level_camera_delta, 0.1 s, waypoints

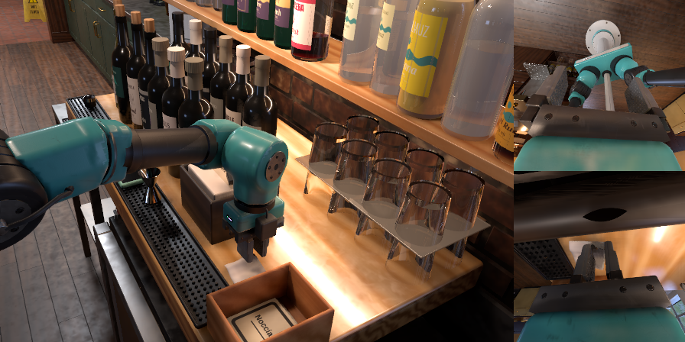R 11 544 618, -1 100 0, 83 1 55, 19. L -521 261 647, 0 100 0, 47 0 -88, 94. Camera 577, 2 52 85, 100 -4 0

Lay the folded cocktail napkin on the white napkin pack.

R498488500500497500512
